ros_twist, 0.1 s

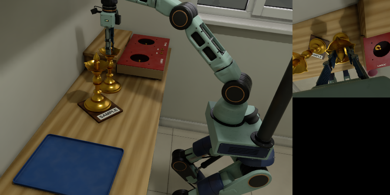R 599 -250 227, -1 -1 -100, -9 -100 1, 39. Base. Camera 390 887 739, 0 -82 -57, -99 -6 9

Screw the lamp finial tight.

twist: {linear: {x: 0.000, y: 0.000, z: 0.000}, angular: {x: 0.00, y: 0.00, z: 0.00}}
gripper: {position: 0.000}
cmd_vel: {linear: {x: 0.000, y: 0.000}, angular: {z: 0.00}}
